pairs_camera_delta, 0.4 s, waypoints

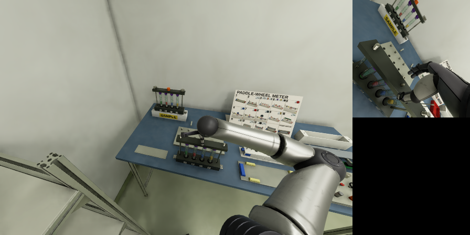R 128 102 577, 11 77 62, 18 -63 75, 50, tips 13 8 105, 20 70 106, 6 71 106, -9 34 55. Base. Head -24 40. Camera 1508, 0 -77 -64

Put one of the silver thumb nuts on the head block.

position x=+48 y=-27 z=+20 rotation rx=-0.6 ry=-16.1 rz=-11.3 grip=-11 thumb thumb_x=+0 thumb_y=+4 thumb_z=-1 index index_x=-1 index_y=-4 index_z=-1 middle middle_x=-1 middle_y=-4 middle_z=-1 ring ring_x=+1 ring_y=+0 ring_z=+0 | base forward=+0 left=+0 turn_left=+0.0
